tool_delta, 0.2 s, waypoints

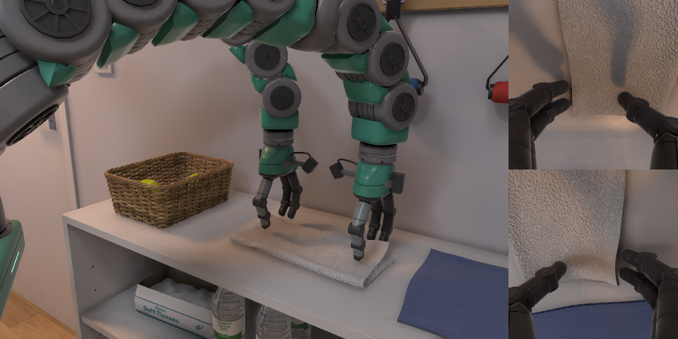R 202 306 626, 1 100 1, 63 -1 78, 60, tips 0 -39 145, 12 38 147, -12 38 147. L 49 306 745, 1 100 1, -63 1 -78, 54, tips 0 36 145, 12 -34 147, -12 -35 146. Camera 1200, 0 27 96, 100 -1 0

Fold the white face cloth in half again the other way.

R501519500495500500499t500500500i500500500m500500500 L499481500505500500500t500500500i500500500m500500500
